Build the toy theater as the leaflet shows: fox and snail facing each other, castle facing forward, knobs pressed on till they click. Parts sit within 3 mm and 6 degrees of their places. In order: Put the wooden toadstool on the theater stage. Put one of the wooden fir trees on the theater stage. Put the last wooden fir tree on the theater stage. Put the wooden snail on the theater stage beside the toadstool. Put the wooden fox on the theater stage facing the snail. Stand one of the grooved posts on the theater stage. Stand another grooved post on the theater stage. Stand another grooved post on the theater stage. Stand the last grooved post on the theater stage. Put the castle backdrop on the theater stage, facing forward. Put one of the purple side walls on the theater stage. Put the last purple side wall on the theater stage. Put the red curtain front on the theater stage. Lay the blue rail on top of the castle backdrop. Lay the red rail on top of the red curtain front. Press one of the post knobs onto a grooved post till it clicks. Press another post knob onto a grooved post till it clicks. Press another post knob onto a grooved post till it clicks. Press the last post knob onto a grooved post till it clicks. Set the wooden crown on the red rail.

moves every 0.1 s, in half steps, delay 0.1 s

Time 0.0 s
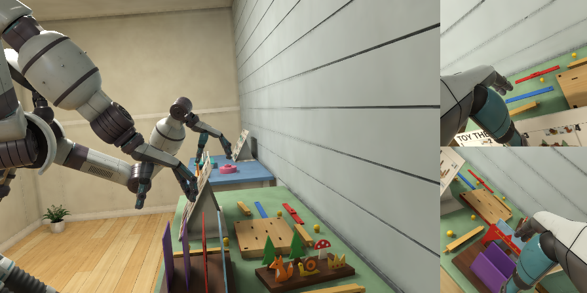C507 R457561485500600500595500532119t521487652i530630654m506630655e362421451 L489554624500600500405500468119t521513652i530370654m506370654e397578665

hold
R500496500 L500494500
R500484500e498488498 L500484500e500492486
R500470500e495474495 L500468500e499482478
R500456500500500498500e495460495 L500452498500500498500e499468476
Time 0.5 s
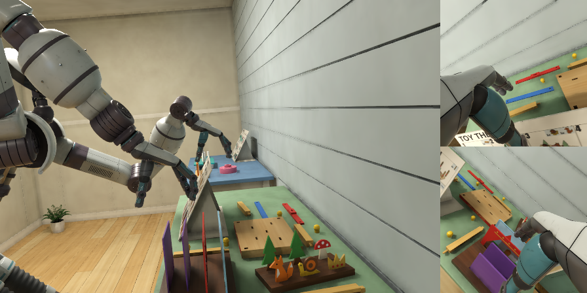C507 R457559486500600500595500532119t521487652i530630654m506630655e362420452 L489552624500600500405500468119t521513652i530370654m506370654e397578665

R498446498e495448511 L498442498e501458478
R500436500e487444508 L498434500e503450479
R500442502e494448503 L500442502502500500500e500450482
R500448502e498452498 L500448500e496450486
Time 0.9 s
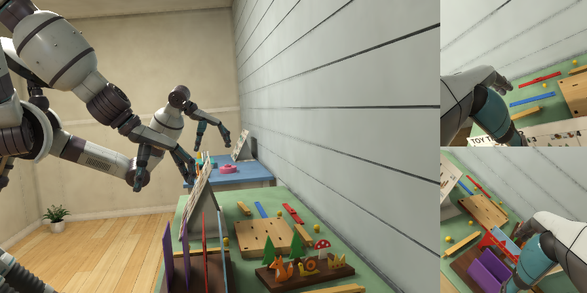C507 R457547485502600500595498532119t521487652i530630654m506630655e360410453 L489540624501600500405501468119t521513652i530370654m506370654e397569660

R500456500e502452500 L500452500e492452489
R502456498502500500500e500454498 L500450500e492452489
R500456498e496464482 L500456500e490454489
R498452500e497456490 L500452498500500498500e488452487
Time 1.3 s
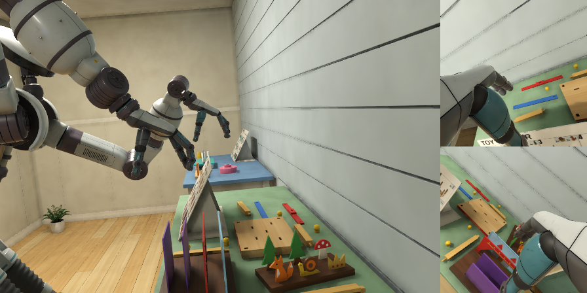C507 R457537485502600501595498532119t521487652i530630654m506630655e359401452 L489530624501600500405501468119t521513652i530370654m506370654e396559657

R498454500e500458488 L500454498e486452488
R500452500e501452496 L500452500e486450486
R500460500e503460490 L500462502e482454486
R502460500e503458494 L500462500e482454482
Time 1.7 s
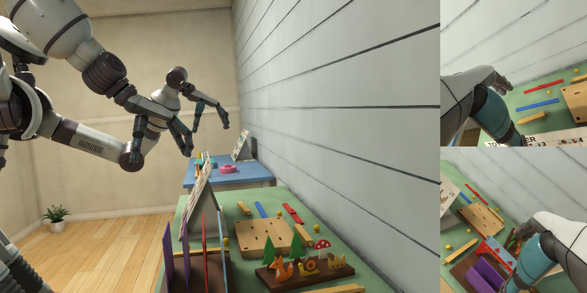C507 R457528486502600501595498532119t521487652i530630654m506630655e359392450 L489520624502600500405502468119t521513652i530370654m506370654e394549655

R502468500e508468481 L500472500500500502500e477458481
R500480500498500502500e509482464 Le471464480
R500498500 L502506500500500502500
R500506498 L502514500e490504487
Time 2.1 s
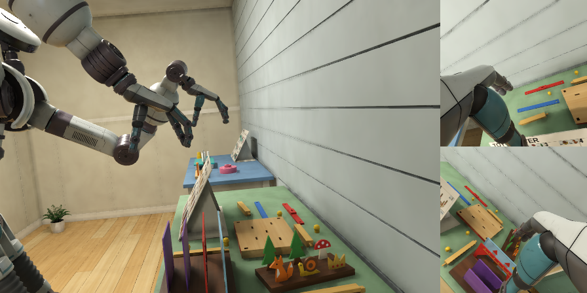C507 R457522486501600500595499532119t521487652i530630654m506630655e360385447 L489515624501600500405501468119t521513652i530370654m506370654e390540651

R500508500
L502492502
R500492502500500500500 L498490502500500500500
L496498501
